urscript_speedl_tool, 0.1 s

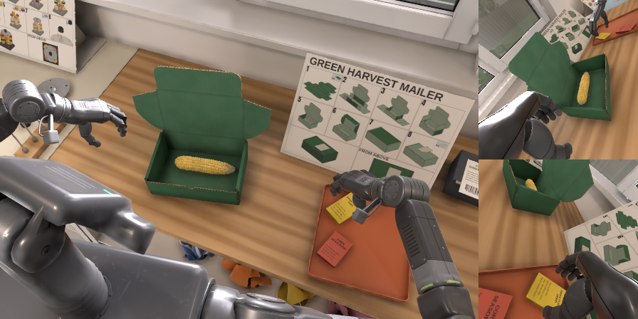R 251 910 480, -2 100 1, -54 -2 84, 61, tips 15 9 125, 21 85 126, 4 85 126, -12 85 122, -28 89 109. L -352 776 604, 8 100 5, -87 9 -48, 50, tips 15 -14 124, 21 -80 126, 4 -79 125, -13 -80 121, -28 -82 110. Base. Camera 1728, -2 83 56, 100 3 0

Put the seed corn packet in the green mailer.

speedl(in_tool([-0.001, -0.004, 0.089, 0.00, 0.00, 0.00]), a=5) # right
rq_move(66) # right
set_thumb([0.000, 0.000, 0.000]) # right
set_index([0.000, 0.000, 0.000]) # right
set_middle([0.000, 0.000, 0.000]) # right
set_ring([0.000, 0.000, 0.000]) # right
set_little([-0.001, 0.009, -0.007]) # right
speedl(in_tool([0.000, 0.000, 0.000, 0.00, 0.00, 0.00]), a=5) # left
rq_move(121) # left
set_thumb([0.000, 0.000, 0.000]) # left
set_index([0.000, 0.000, 0.000]) # left
set_middle([0.000, 0.000, 0.000]) # left
set_ring([0.000, 0.000, 0.000]) # left
set_little([0.000, 0.000, 0.000]) # left
set_base([0.000, 0.000, 0.00])
